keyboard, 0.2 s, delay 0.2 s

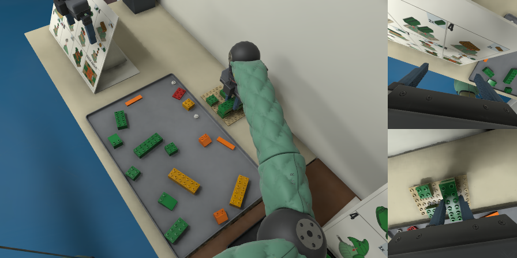R 171 762 594, 0 100 0, 60 0 -80, 30. L -323 597 735, 0 100 0, 70 0 -71, 110. Camera 1594, 4 84 53, 100 -5 0

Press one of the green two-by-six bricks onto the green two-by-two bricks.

R> f3 x10
